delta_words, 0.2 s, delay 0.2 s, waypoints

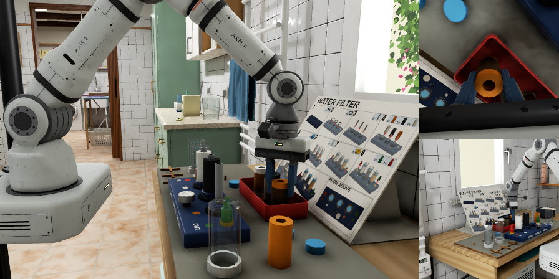R 158 238 688, 0 100 0, -86 0 50, 36. Base. Camera 309, 0 18 98, 100 0 0

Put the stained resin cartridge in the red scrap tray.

R down 2 open 14 B501500500
